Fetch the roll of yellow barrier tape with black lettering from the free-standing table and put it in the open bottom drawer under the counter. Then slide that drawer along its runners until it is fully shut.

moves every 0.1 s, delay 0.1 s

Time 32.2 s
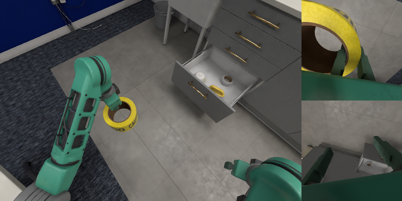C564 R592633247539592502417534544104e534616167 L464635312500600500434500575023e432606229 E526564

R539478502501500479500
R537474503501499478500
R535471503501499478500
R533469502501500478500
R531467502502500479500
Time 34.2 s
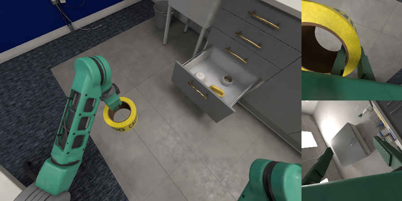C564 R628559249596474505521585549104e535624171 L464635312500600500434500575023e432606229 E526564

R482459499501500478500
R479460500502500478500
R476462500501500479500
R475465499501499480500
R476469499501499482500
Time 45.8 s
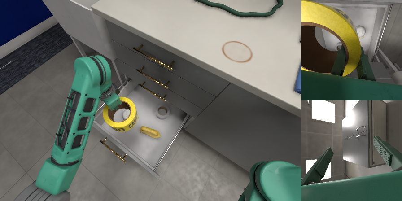C564 R611530248568427504561560551104e536627172 L464635312500600500434500575023e432606230 E526564

hold
hold
L500502500499503499500
L501506501499507499500
L502512502500512500500
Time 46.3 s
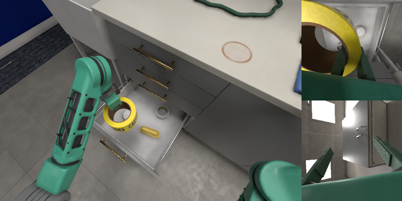C564 R611530248568427504561560551104e536627172 L464637312500600499438501578023e432607230 E526564

L504516502500516500500
L504518502500518499500
L505518502500519499500
L504519503500520499500
L504520503499521500500
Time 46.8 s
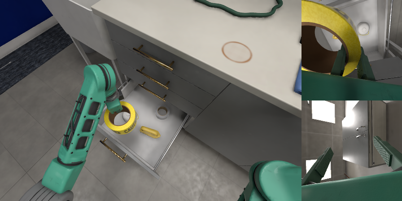C564 R611530248569427504561560551104e536627172 L466646313500600500465500594023e432611229 E526564

L504520503499520500500
L505519502499520500500
L504519502500520499500
L504519502500520499500
L503520502500520499500
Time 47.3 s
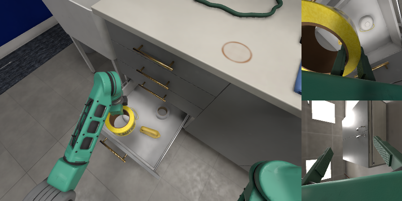C564 R611530248569427504561560551104e536627172 L468657314500600500500500600023e432614229 E526564

L504519503499520500500
L504520503499520500500
L504519503500519500500
L504520502500519500500
L504522502499520500500
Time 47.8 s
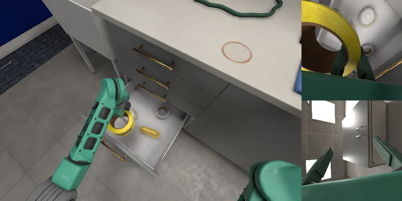C564 R611530248569427504561560551104e536627172 L470667316500600500535499594023e432616229 E526564

L504530502499519500500e501503502
L503539503500517500500e501504501
L502547501500513500500
L501550500499508500500
L501551500
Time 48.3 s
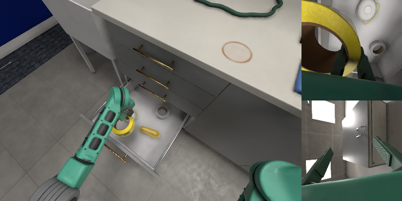C564 R611530248569427504561561551104e536627172 L471688317501600500558500581023e433619230 E526564

L500552501
L500551501
L499552500
L499552499
L499552499
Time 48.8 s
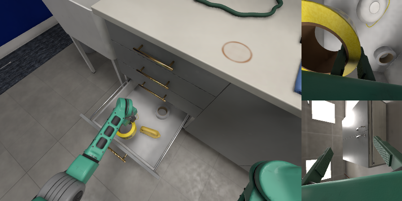C564 R611530248569427504561561551104e536627172 L471715317501600499559500581023e434624234 E526564

L500550500
L500551500
L500549501
L499546500
L499536500
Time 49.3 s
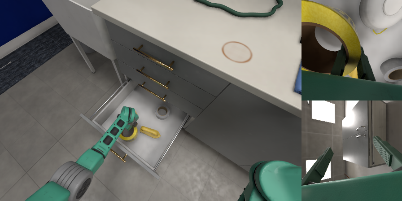C564 R611530248569427504561561551104e536627172 L471741317501600499559500581023e439626244 E526564

L499523500500500501500
L500511501
hold
hold
L499498500
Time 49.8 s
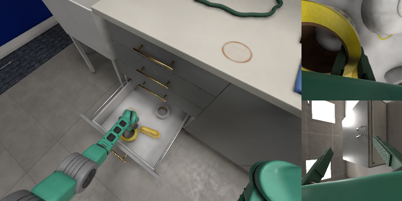C564 R611530248568427504561560551104e536627172 L471748317501600500559500581023e441626249 E526564

hold
hold
L500500500
L500503500
L500505500
L500505501
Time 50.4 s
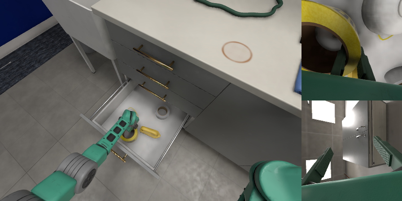C564 R611530248568427504561560551104e536627172 L471749317501600500559500581023e441626249 E526564

L500504500
L500504501
L500506499
L500499499
L499499497
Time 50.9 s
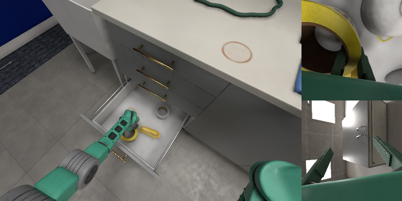C564 R611530248569427504561560551104e536627172 L472750318500600500559500581023e442626251 E526564

hold
hold
hold
hold
L500500500500500500525
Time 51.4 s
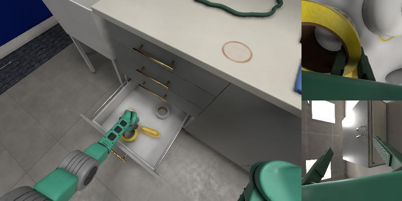C564 R611530248568427504561560551104e536627172 L471750317500600500559500581023e442626251 E526564

hold
L500500499
hold
hold
hold
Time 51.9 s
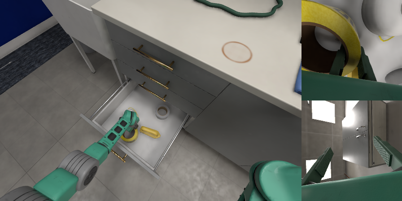C564 R611530248568427504561560551104e536627172 L471750317500600500559500581033e442626250 E526564

hold
hold
L500498500
L500490500
L500479500
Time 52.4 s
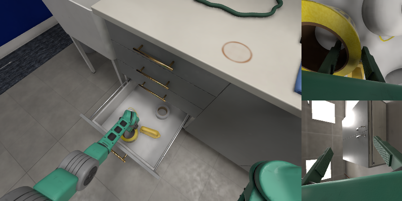C564 R611530248568427504561560551104e536627172 L471749317500600500559500581048e441626249 E526564

L500465500
L499454499
L500446500
L500442500
L501441501
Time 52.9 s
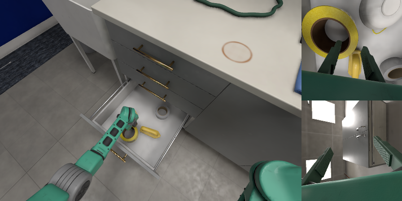C564 R611530248568427504561560551104e536627172 L471728317500600500559499581048e435626236 E526564

L501442501
L500442500
L500442499
L501442496500500500500
L502445489501501499460
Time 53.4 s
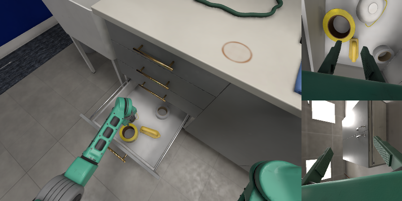C564 R611530248568427504561560551104e536627172 L471699316501600501559499581048e432622229 E526564

L504457474503501498460
L506471459505501497460
L507487448506501496500
L508495444507502495500
L508500443508502494460
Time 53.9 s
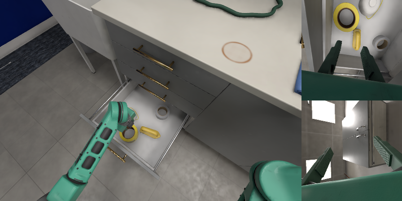C564 R611530248568427504561560551104e536627172 L474683299506599509560489580042e421620209 E526564

L509500445508502494462e456496454
L508500445508502494500e451498463
L509500445508502494500e445496474
L509499444508502494500e439490489
L508501445507502495500e437488508
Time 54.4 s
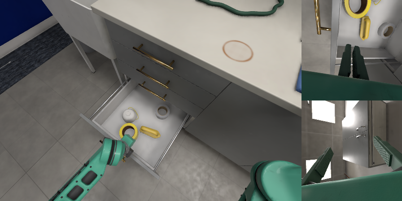C564 R611529248568427504561560551104e536626173 L478681271516596523560472575000e395616193 E526564

L508502449507502495500e441488528
L508505452507502495500e449491548
L509518461506501495500
L510535472504501496500
L510548486502501498500
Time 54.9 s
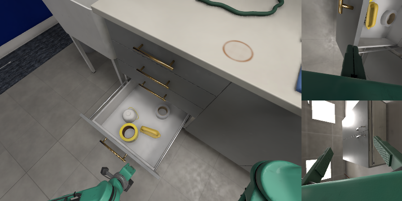C564 R611529248569427504561560551104e536626172 L482685248524591534559458569000e375613214 E526564

L509550498
L506541504
L503528504
L501514503
L500505502
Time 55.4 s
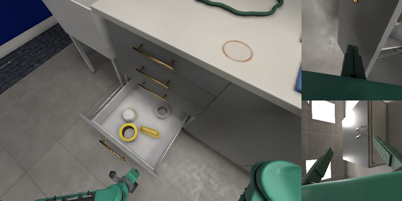C564 R611529248569427504561560551104e536626172 L485705247525590535559457568000e380618214 E526564

L500501500
hold
hold
L504500505
L507500510
L511499514
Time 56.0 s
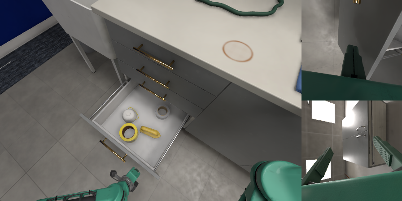C564 R611529248569427504561560551104e536626172 L486706248525590535559457568000e382619212 E526564

L513499517
L515499521502500499500
L517500524503500498500
L524499534505500496500
L530498541506500496500
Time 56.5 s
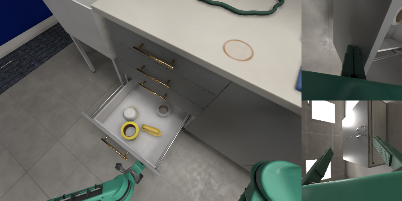C564 R611529248569427504561561551104e536626173 L493706257527589537559455567000e391623208 E526564

L533498546506500496500
L535497548507500495500
L535497548507500495500
L534498547507500495500
L533498546506500495500
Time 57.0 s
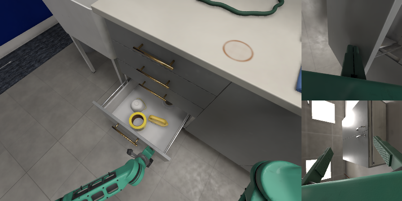C564 R611529248569427504561561551104e536626173 L508706279533583546555444562000e408631209 E526564

L533498546506500495500
L533498546507500496500
L534498546507500496500
L533498545506500496500
L533498545506500495500
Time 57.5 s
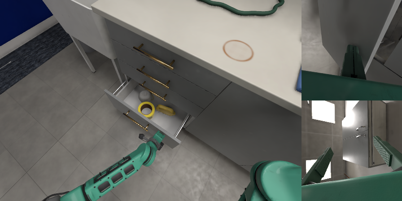C564 R611529248569427504561561551104e536626173 L524705301539574554550433555000e425634218 E526564

L533498545506500495500
L532498544506500495500
L530498541506500496500
L528498538505500497500
L524498532504500497500
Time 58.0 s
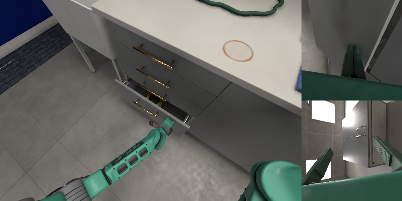C564 R611529248569427504561561551104e536626172 L540705323545565561544424548000e442633231 E526564

L519499526503500497500
L513499518503500498500
L509500512
L504500506
L501500502
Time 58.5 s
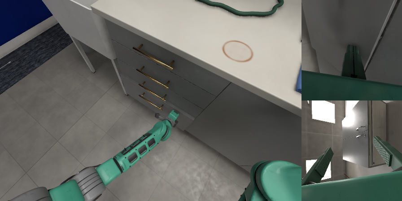C564 R611529248569427504561560551104e536626172 L548704333547560564542421544000e450630237 E526564

hold
hold
hold
hold
L501500501
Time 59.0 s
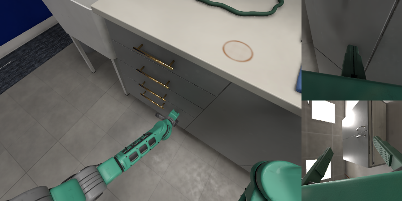C564 R611529248568427504561560551104e536626172 L547704333547561564542421544000e449631237 E526564

L502500502
L503500504
L503500505
L503500506
L503500505
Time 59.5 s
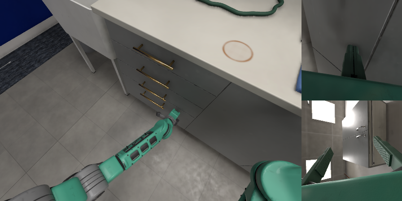C564 R611529248568427504561560551104e536626172 L549704335547561564542421544000e451630239 E526564

L504500505
L505499506
L506499508
L507499510
L503500503
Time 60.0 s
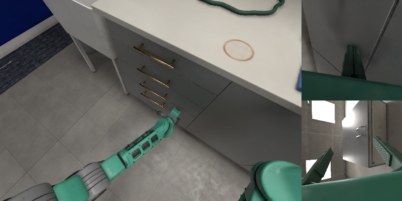C564 R611529248569427504561561551104e537626173 L549704336547561564542421545000e453629241 E526564

hold
L503500503
hold
hold
hold
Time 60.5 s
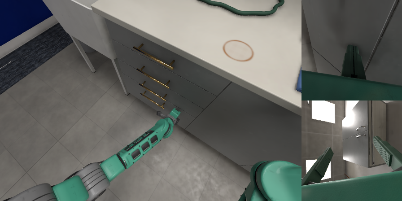C564 R611529248569427504561561551104e536626173 L549704336547561564542421544000e452629240 E526564

L499497498
L495493492
L487486481
L479482471500500500540
L474479465500500500540
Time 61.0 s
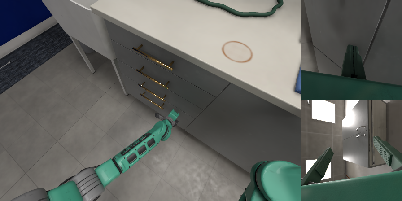C564 R611529248568427504561560551104e536627172 L544699329547561564542421544000e444632232 E526564

L474476465500500500540
L477476468500500500540
L480478472501500500540
L484484479501500500540
L489489485500500500540
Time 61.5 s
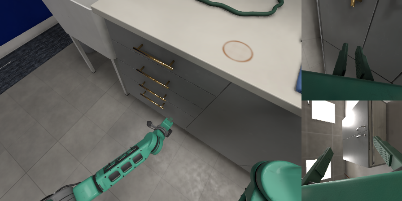C564 R611529248568427504561560551104e536626172 L533689314547560564542421544028e427634219 E526564

L495495493500500500540
L499498498500500500540
L501500501500499500540
L500500500500499500540
L499501500500500500540
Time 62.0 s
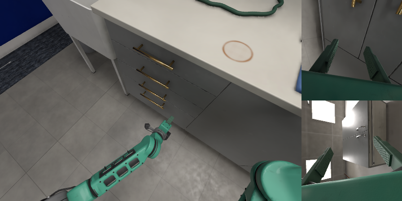C564 R611529248568427504561560551104e536627172 L532687312546560565542421544073e425634218 E526564

hold
L500500500
hold
hold
L500500500
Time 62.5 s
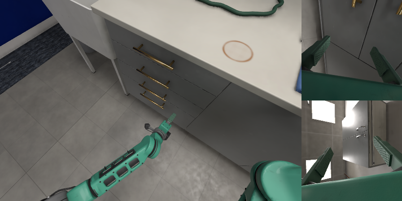C564 R611529248568427504561560551104e536626172 L532687312547560564542421544103e425634218 E526564

hold
hold
hold
hold
hold
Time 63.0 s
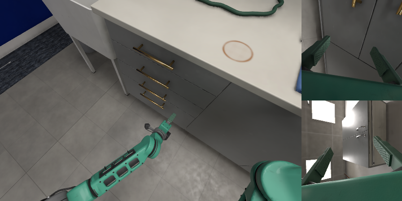C564 R611529248568427504561560551104e536626172 L532687312547560564542421544103e425634218 E526564

hold
hold
hold
hold
hold
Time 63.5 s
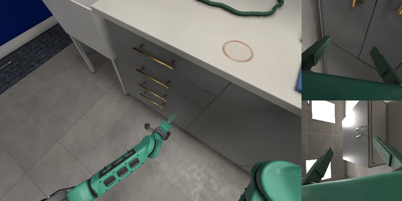C564 R611529248568427504561560551104e536626172 L532687312547560564542421544103e425634218 E526564

done
